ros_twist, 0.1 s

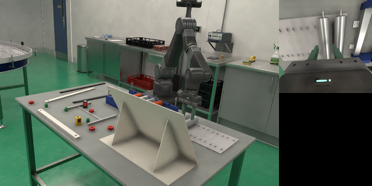R 389 447 74, 0 -1 -100, -1 -100 1, 47. Base. Camera 1420 1067 569, -69 -66 -31, -71 71 6

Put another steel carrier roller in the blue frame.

twist: {linear: {x: 0.000, y: 0.000, z: 0.000}, angular: {x: 0.00, y: 0.00, z: 0.00}}
gripper: {position: 0.047}
cmd_vel: {linear: {x: 0.000, y: 0.000}, angular: {z: 0.00}}
